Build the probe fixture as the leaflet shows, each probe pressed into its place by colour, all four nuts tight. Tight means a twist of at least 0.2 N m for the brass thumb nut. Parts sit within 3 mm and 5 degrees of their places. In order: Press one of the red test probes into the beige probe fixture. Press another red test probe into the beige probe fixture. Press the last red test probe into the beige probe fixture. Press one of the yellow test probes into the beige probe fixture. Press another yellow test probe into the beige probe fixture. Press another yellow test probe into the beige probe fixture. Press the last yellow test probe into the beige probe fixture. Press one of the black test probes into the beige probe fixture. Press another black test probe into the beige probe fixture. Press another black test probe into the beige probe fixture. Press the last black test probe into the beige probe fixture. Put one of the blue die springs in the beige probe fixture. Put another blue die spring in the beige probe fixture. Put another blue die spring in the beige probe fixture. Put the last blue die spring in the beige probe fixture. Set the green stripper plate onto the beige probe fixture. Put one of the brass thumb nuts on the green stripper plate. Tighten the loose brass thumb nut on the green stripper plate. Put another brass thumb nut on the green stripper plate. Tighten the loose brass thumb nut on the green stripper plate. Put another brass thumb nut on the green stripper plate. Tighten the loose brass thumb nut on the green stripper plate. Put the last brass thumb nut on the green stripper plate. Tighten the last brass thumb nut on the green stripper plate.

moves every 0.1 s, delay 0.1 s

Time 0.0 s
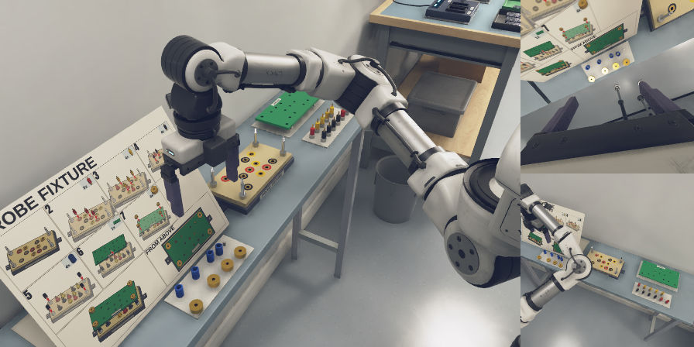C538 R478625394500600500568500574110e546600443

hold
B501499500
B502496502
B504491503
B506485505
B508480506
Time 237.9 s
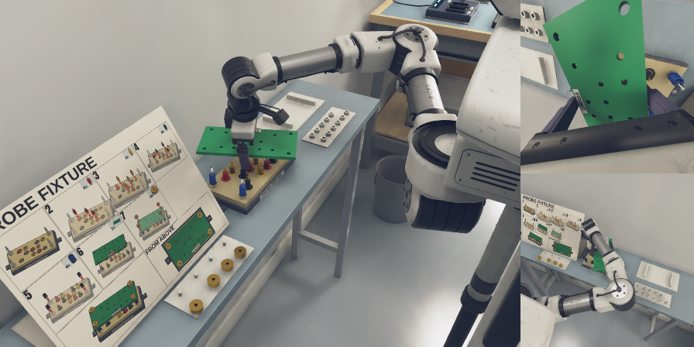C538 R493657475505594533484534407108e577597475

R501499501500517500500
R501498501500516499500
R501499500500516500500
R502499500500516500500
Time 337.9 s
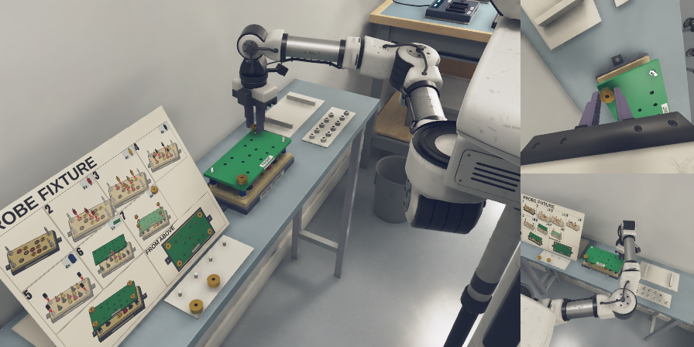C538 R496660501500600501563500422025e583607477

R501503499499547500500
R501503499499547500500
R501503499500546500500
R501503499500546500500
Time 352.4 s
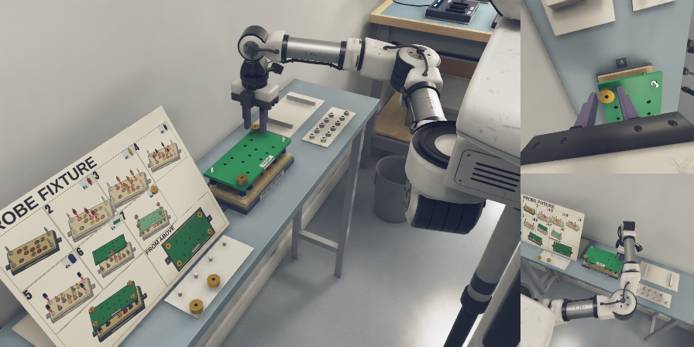C538 R496661501499600500595501470035e583610478

R500500501500444499500
R500500500500444500500
R500500500500444500500
R500500500500445500500
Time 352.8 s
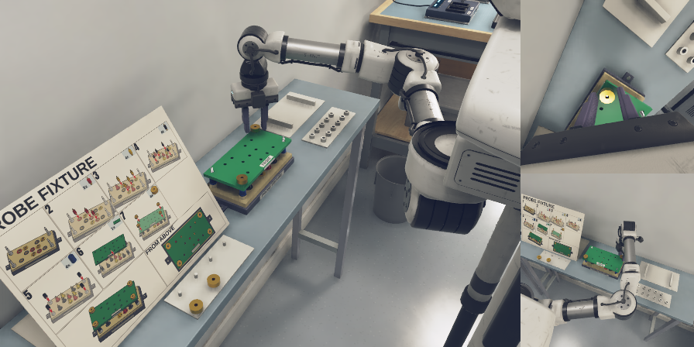C538 R496661501499600500588500547035e583612478

R500500500500452500500
R500500500500462500500
R500500500500478500500
hold
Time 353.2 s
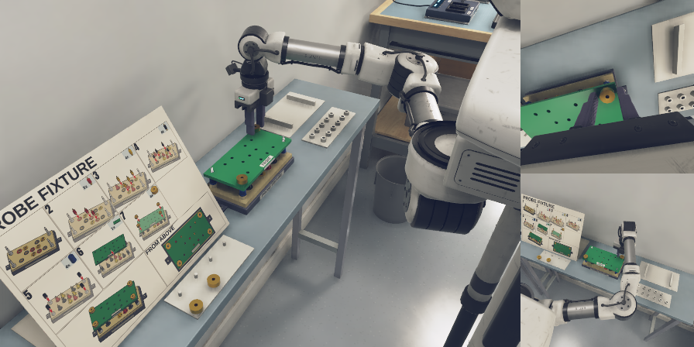C538 R496661501500600500545500589035e583613478

hold
hold
hold
R500500500500500500465
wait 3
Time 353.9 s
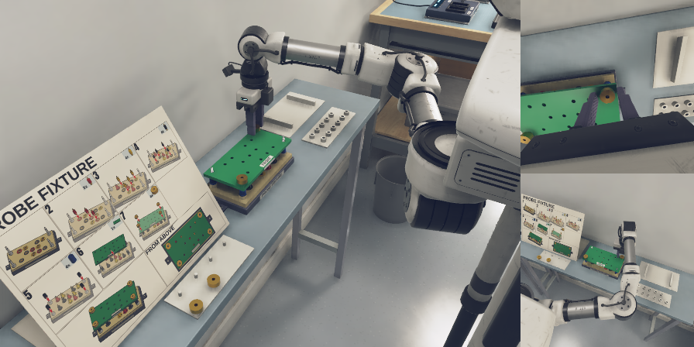C538 R496661501500600500542500591035e583613478

hold
hold
R500500500500504500500
R500500500500512500500e500503500
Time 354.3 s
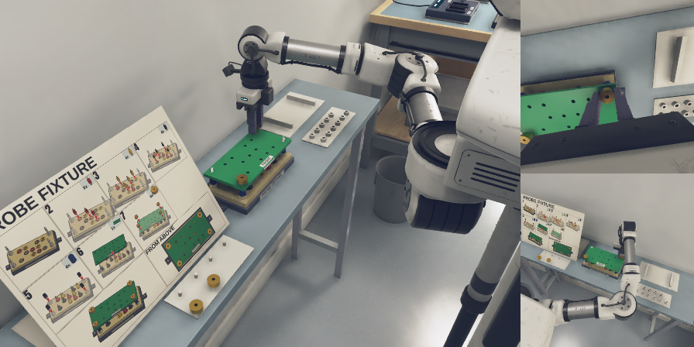C538 R496661501500600500543500590025e583613478

R500500500500525500500
R500500500500540500500
R500500500500550500500
R500500500500554500500
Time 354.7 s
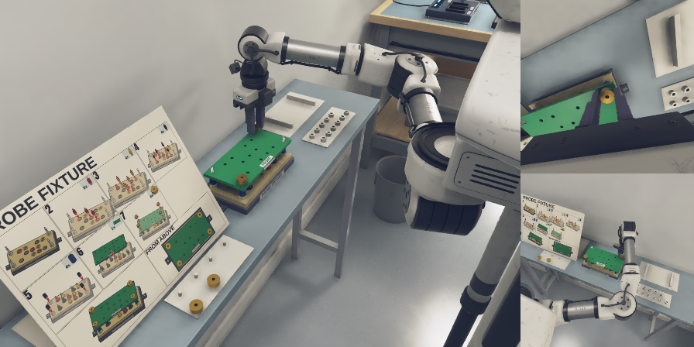C538 R496661501500600500576500565025e583613478

R500500500500555500500
R500500500500555500500
R500500500500556500500
R500500500500556500500
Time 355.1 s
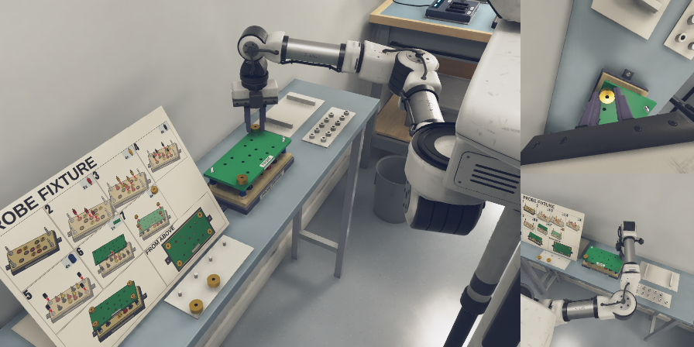C538 R496661501500600500600500494025e583610478

R500500500500556500500
R501499500500556500500
R501499500500556500500e500497500
R501500500500556500500
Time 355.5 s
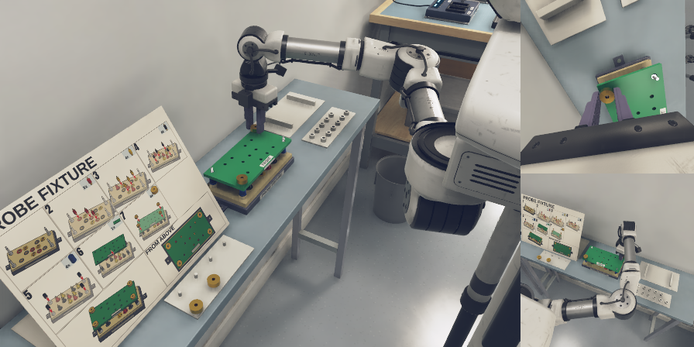C538 R496661501500600500566500425025e583608478

R501500500500556500500
R501500500500556500500
R501500499500556500500
R500500499500556500500
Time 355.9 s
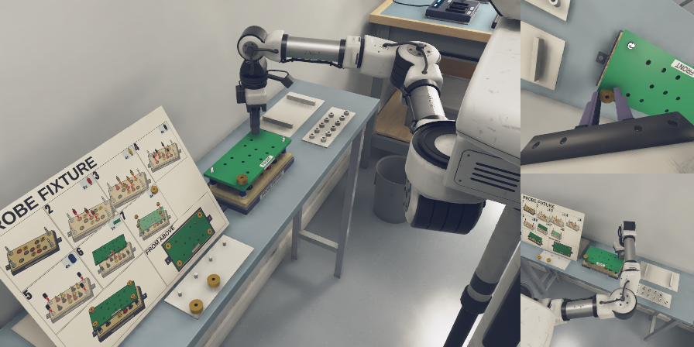C538 R496661501500600500493500400025e583606477

R500500499500556500500
R501500500500555500500
R501500500499555500500
R500500499499556500500
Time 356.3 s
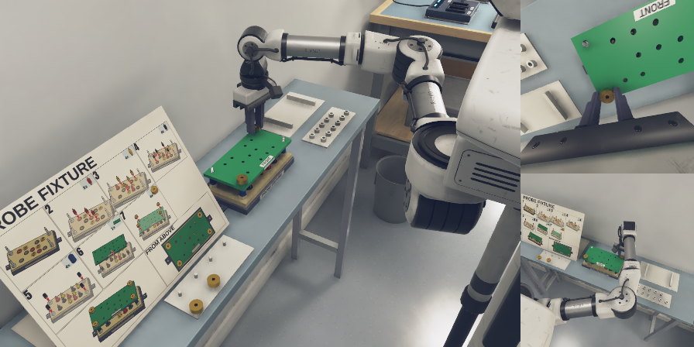C538 R496661501500600501425500434025e583602476

R500499499500556499500
R500499499500556499500
R500499499500556500500
R500500500500556500500
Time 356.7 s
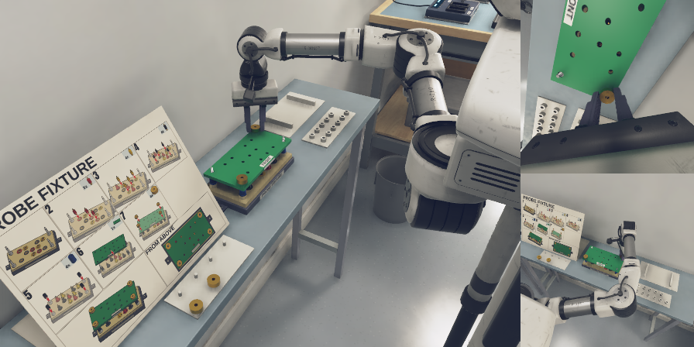C538 R496661501501600500400501507024e582598475

R501500500500556500500
R501499500500556500500e500491497
R501499500500555500500
R501499499500553500500
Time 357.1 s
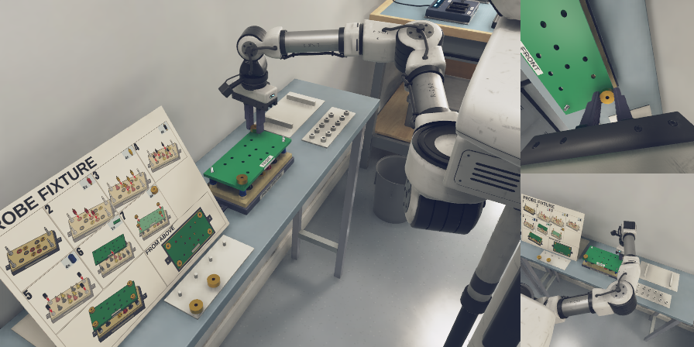C538 R496661501500600500435500576023e582594474

R501499499500546500500
R501499499500534500500
R501499499500521500500
hold
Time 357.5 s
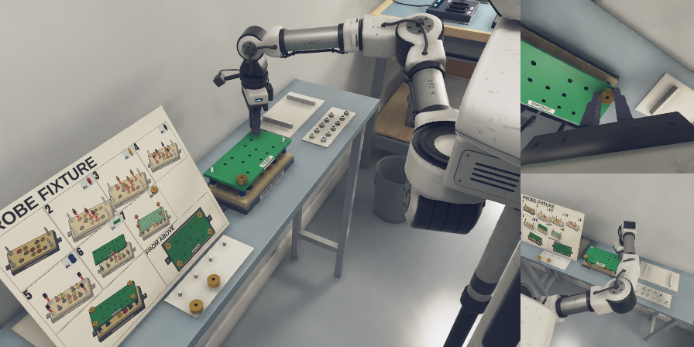C538 R496661501500600500487500599023e581590473

hold
R501499499500500500500
hold
hold
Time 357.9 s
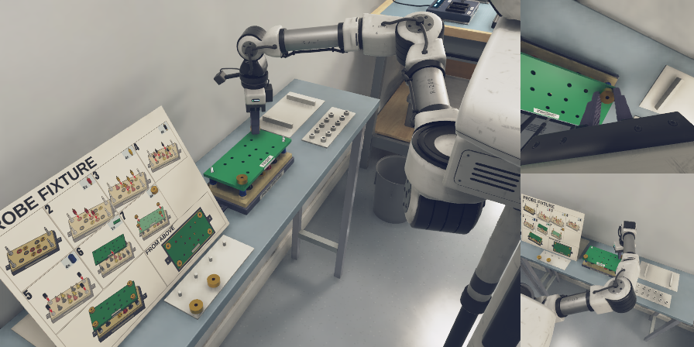C538 R496661501500600500492500600023e581590473

R501499499500499500515
R501499499500499500512
hold
hold
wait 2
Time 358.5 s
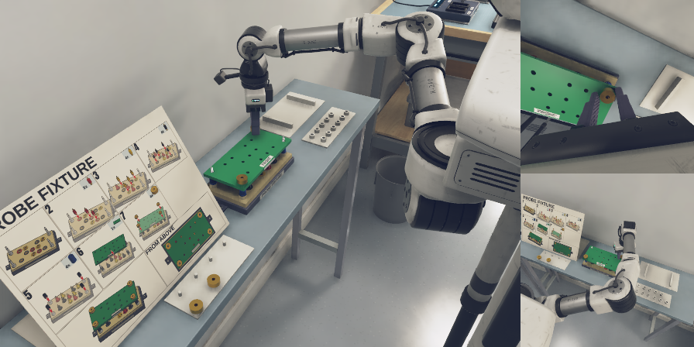C538 R496661501500600500492500600035e581590473

R500501501500495500500
R500501501500488500500
R500501500500480500500
R500500500500472500500
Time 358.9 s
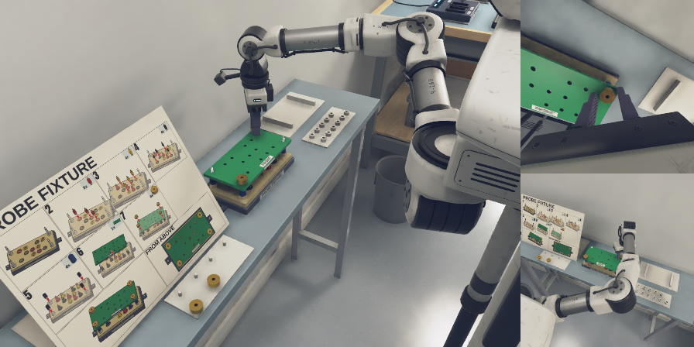C538 R496661501500600500481500598035e581591473

R500500499500462500500
R500500500500453500500
R500501500500447500500
R500501500500445500500
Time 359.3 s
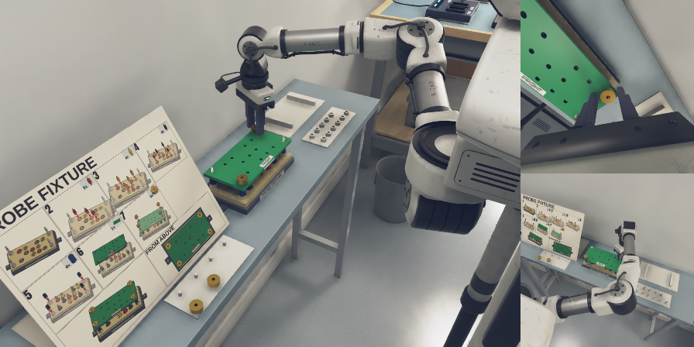C538 R496661501500600500431500572035e582595474

R500500500500444500500
R501500499500444500500
R500500500500444500500
R500500501500444500500
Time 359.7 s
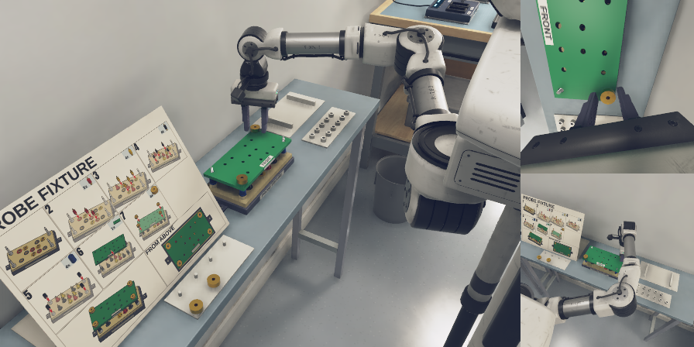C538 R496661501500600500400500502035e583599476

R499500501500444500500
R500500501500444500500
R500500500500444500500
R500500500500444501500
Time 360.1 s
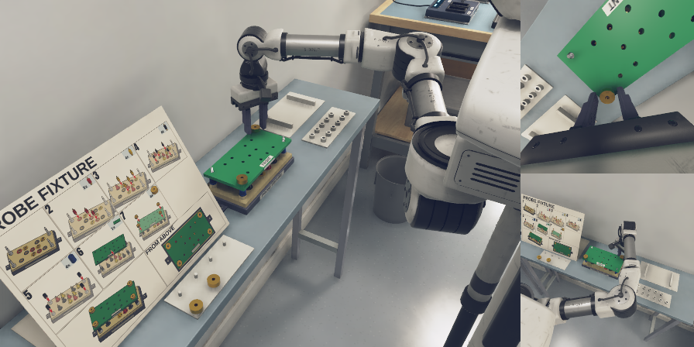C538 R496661501501600500428500430035e583603477

R500500500500444500500
R500500500500444500500
R499500500500444500500
R500500500500445500500
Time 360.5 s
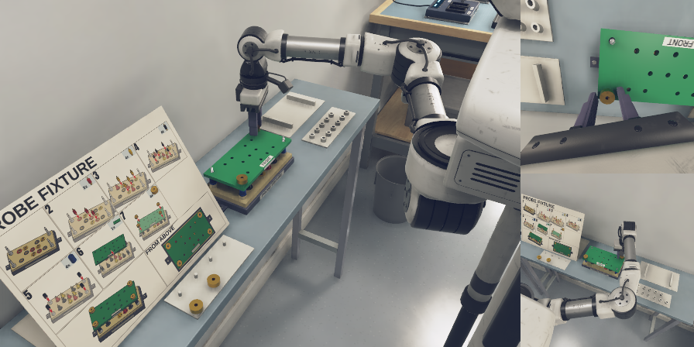C538 R496661501500600500499500400035e583606477

R500501499500444500500
R500500499500444500500
R500500500500444500500
R500500500500444500500
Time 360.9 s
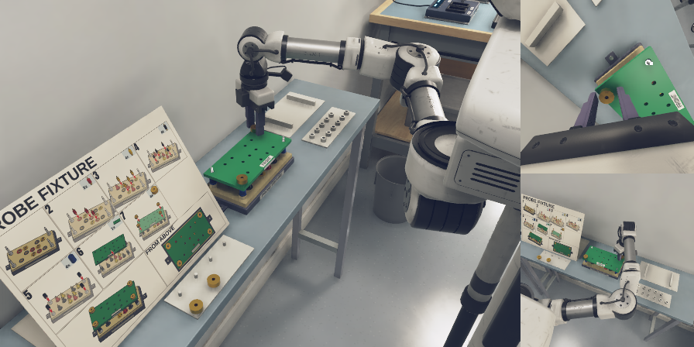C538 R496661501500600500570500429035e583609478

R500501500500444500500
R500500500500444500500
R500500500500444500500
R500500500500444500500
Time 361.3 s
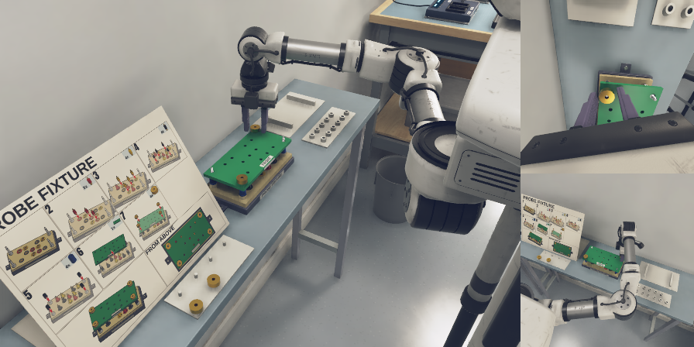C538 R496661501500600500600500500035e583611478

R500501500500445500500
R500500500500445500500
R500500500500449500500
R500500500500456500500
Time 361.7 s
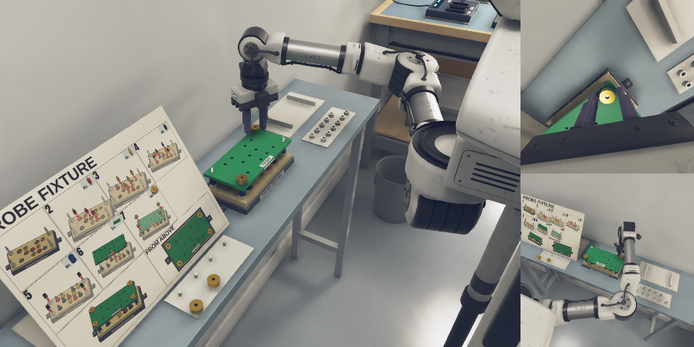C538 R496661501499600500572501570035e583613478

R500500500500469500500
R500500500500485500500
hold
hold
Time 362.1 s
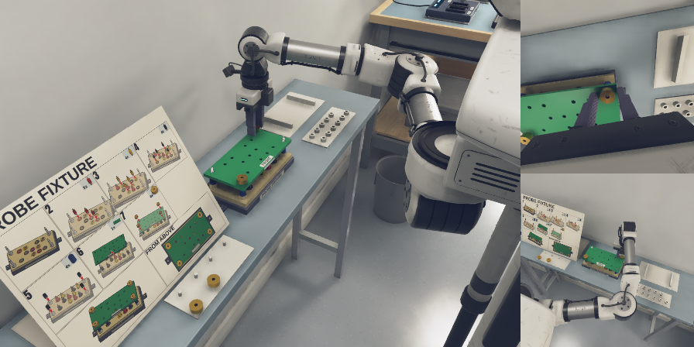C538 R496661501499600499542501591035e583613478

hold
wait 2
R500500501500500500465
hold
hold
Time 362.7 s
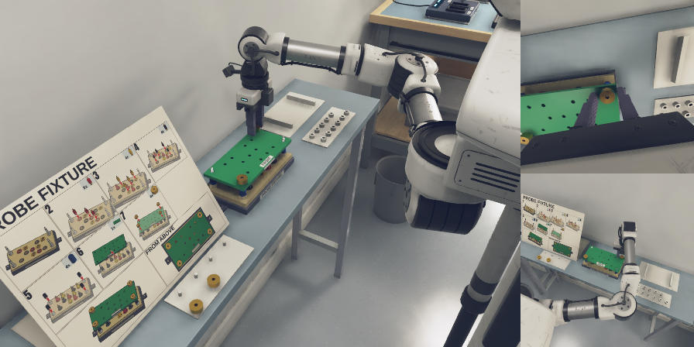C538 R496661501499600499542501591035e583613478

hold
hold
hold
R500500500500501500500
R500500500500508500500
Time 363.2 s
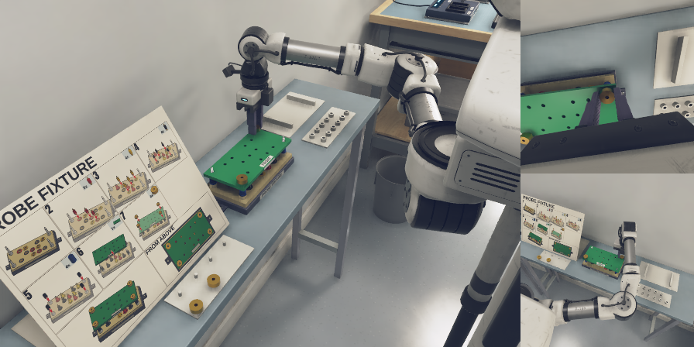C538 R496661501499600499542501591025e583613478

R500500500500518500500e500502500
R500499500500533499500
R500499500500545499500
R500499500500552500500
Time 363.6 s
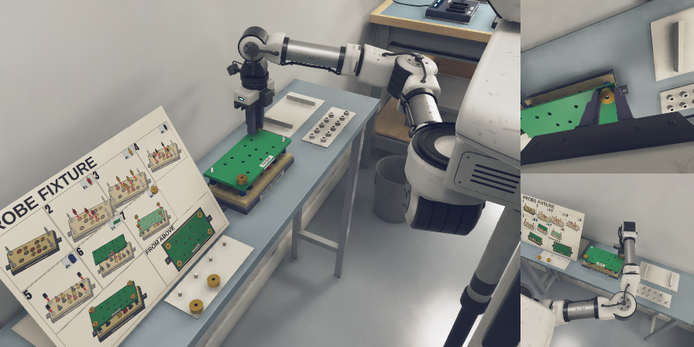C538 R496661501500600499569500572025e583613478

R500499500501555500500
R500499500501556500500
R500498500500556500500
R501498500500556500500
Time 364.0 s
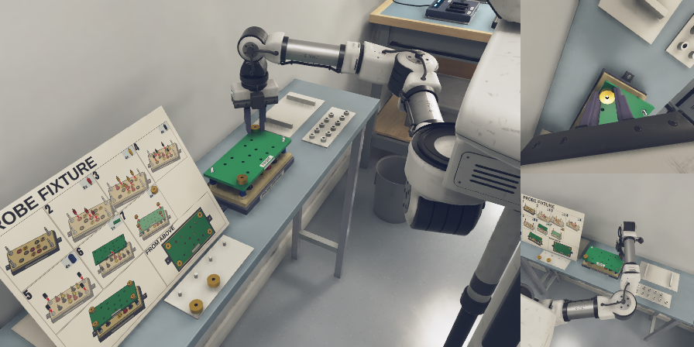C538 R496661501500600500600500503025e583611478

R501498500500556500500e501497500
R501498500500556500500
R501498500500556500500
R501498500500556500500
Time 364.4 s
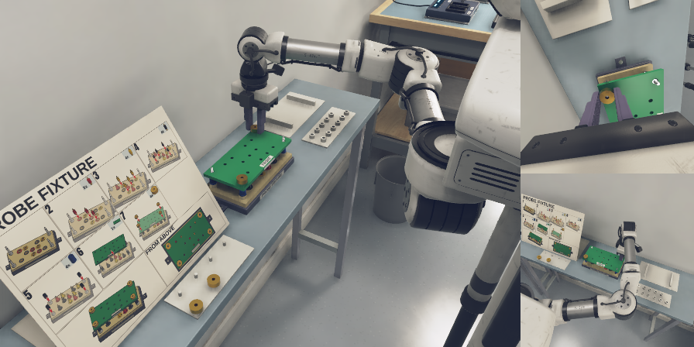C538 R496661501500600500573500431025e583609478

R501498500500555500500
R501498500500555500500
R501498500500556500500
R501498500500556499500
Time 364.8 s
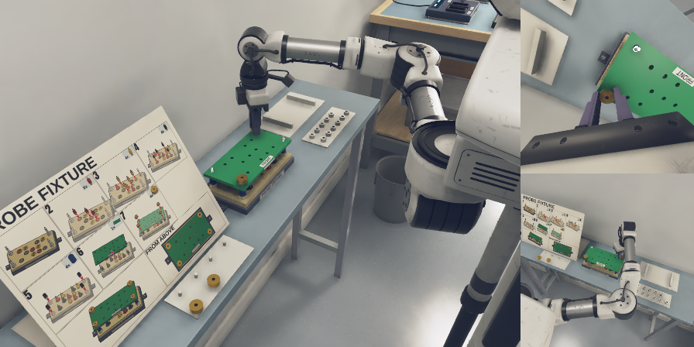C538 R496661501500600500504500400025e583607477

R501497500500556499500
R501498500500556500500
R501498500500556500500
R501498500500556500500
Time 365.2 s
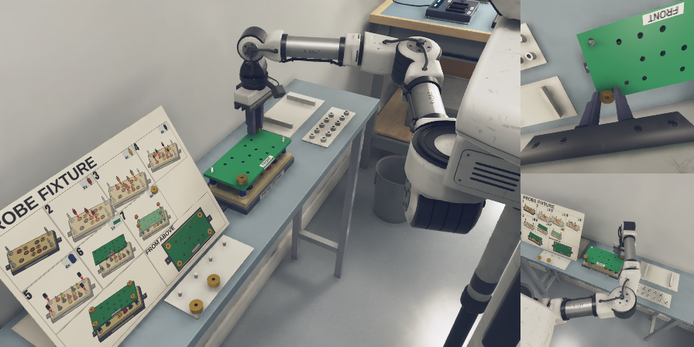C538 R496661501500600500432500427025e583603477

R500498500500556500500
R500498500500556500500
R500498500500556500500
R500498500500556500500e498492498
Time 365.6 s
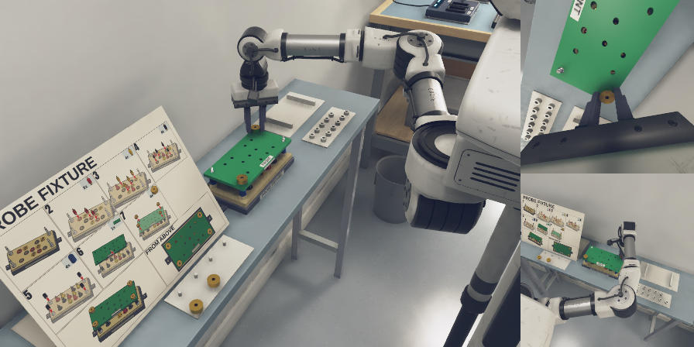C538 R496661501500600500400500497025e583599476

R500498500500556500500
R500498500500556500500
R500498500500555500500
R500498500500554500500
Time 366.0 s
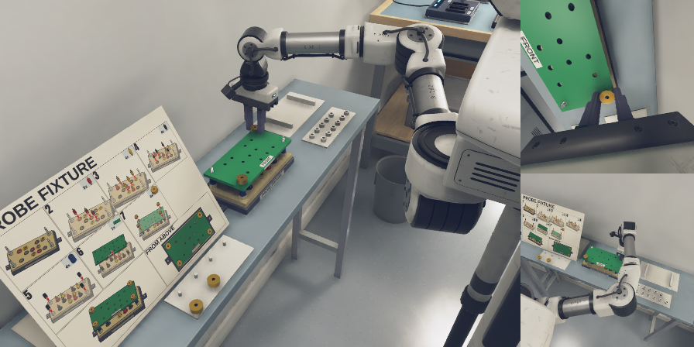C538 R496661501500600500427500569025e582595475

R499498500500551500500
R499498500500541500500
R499498500500528500500
R499498500500514500500
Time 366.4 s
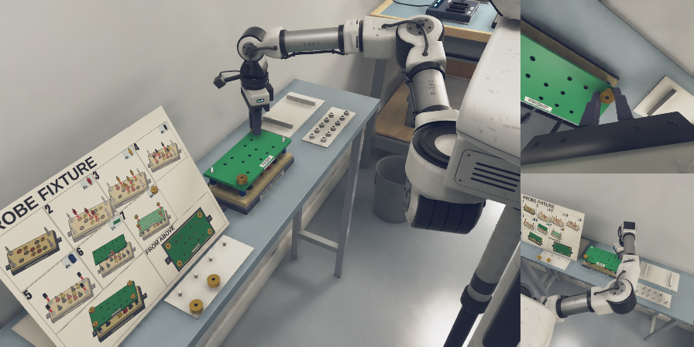C538 R496662501500600500483500599025e581591473

hold
hold
R499498500500500500515
R499498500500500500510
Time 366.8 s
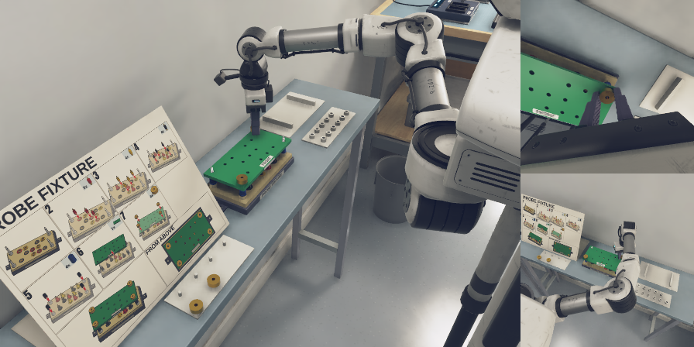C538 R496662501500600500491500600025e581591473

hold
hold
R500501500500498500500
R500501500500492500500
